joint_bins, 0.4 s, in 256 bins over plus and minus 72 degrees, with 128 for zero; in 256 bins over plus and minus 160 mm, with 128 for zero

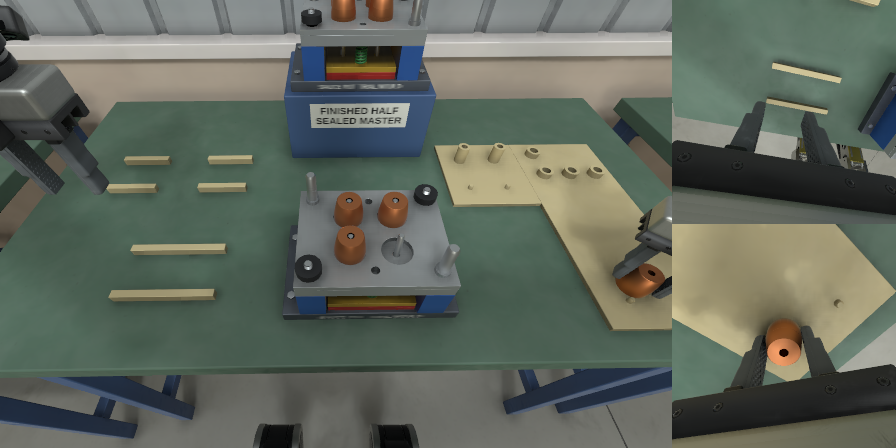R joints 100 92 -115 112 -96 76 60, 327 -438 23, 0 0 -100, -63 -78 0, 39. L joints 129 68 -120 118 -75 89 45, 370 300 173, 0 0 -100, 0 -100 0, 43. Torso joints 382. Base. Head 0 52. Camera 115 0 420, 62 0 -79, 0 -100 0

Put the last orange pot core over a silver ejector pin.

133 128 137 136 132 142 135 68 128 128 128 128 128 128 128 99 128 128 128 128 128 128
